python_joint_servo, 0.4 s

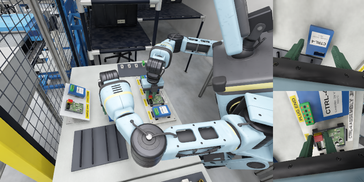R joints 117 6 -88 94 -92 93 -35, 442 51 38, 0 0 -100, -83 -55 0, 28. L joints 117 36 -86 83 88 -92 -5, 590 222 39, 0 0 -100, -79 -62 0, 73. Torso joints 375. Base. Camera 334 603 624, 24 -67 -70, -93 -36 3
right.servo_j([2.045, 0.098, -1.528, 1.644, -1.607, 1.616, -0.613])
right.gripper.move(0.028)
left.servo_j([2.045, 0.630, -1.508, 1.445, 1.531, -1.607, -0.091])
left.gripper.move(0.073)
torso.move(0.375)
base.move(0.000, 0.000, 0.000)

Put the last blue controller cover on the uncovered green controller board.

right.servo_j([2.052, 0.098, -1.521, 1.644, -1.600, 1.623, -0.612])
right.gripper.move(0.033)
left.servo_j([2.009, 0.617, -1.514, 1.424, 1.513, -1.580, -0.108])
